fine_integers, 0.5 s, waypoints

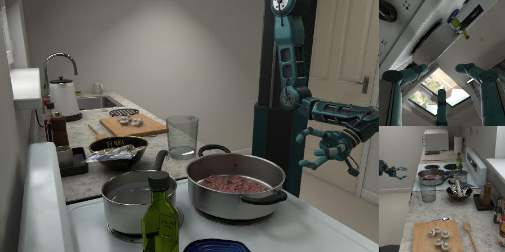R 404 85 1021, 68 -74 -3, 21 15 97, 62, tips 0 -39 153, 34 20 152, -34 20 152. Camera 1253 7 1312, -92 -30 -26, -31 95 0
40399,8549,102133,14132,7763,3746,6166,0,-3923,15250,3388,1956,15237,-3380,1952,15241

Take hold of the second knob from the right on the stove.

39720,8919,89018,13358,8433,3446,6177,0,-3899,15266,3379,1951,15244,-3370,1946,15248
